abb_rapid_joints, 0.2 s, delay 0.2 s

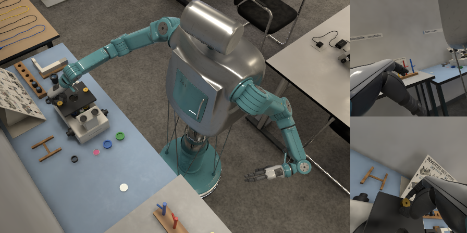R joints 32 45 -23 75 27 -61 37, 551 -474 178, 1 -1 -100, 90 -44 1, 14, tips 15 26 125, 15 66 126, 6 45 69. L joints -46 4 59 82 123 -94 -88, 45 399 150, 46 -58 -67, -83 -1 -55, 96, tips 15 12 123, 21 -106 124, 4 -106 125. Torso joints 422. Base. Camera 735 543 1471, -39 -39 -84, -77 64 6
T_ROB_R: MoveAbsJ [31.9,44.7,-23.3,75.4,27.5,-60.6,37.0], vmax, fine, tool0;
T_ROB_R: g_MoveTo 14.2;
T_ROB_R: Set_thumb [15.0,26.1,124.9];
T_ROB_R: Set_index [15.3,65.8,126.2];
T_ROB_R: Set_middle [6.4,44.7,69.1];
T_ROB_L: MoveAbsJ [-46.3,4.1,59.0,81.8,123.5,-93.8,-87.8], vmax, fine, tool0;
T_ROB_L: g_MoveTo 96.0;
T_ROB_L: Set_thumb [15.2,12.0,123.1];
T_ROB_L: Set_index [21.2,-105.7,124.2];
T_ROB_L: Set_middle [4.1,-106.2,125.3];
Set_torso [422.2];
Set_base [0.0,0.0,0.0];

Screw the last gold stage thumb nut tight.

T_ROB_R: g_MoveTo 8.6;
T_ROB_R: Set_thumb [-1.9,31.4,124.4];
T_ROB_R: Set_index [30.6,60.5,125.7];
T_ROB_R: Set_middle [6.4,44.7,68.3];
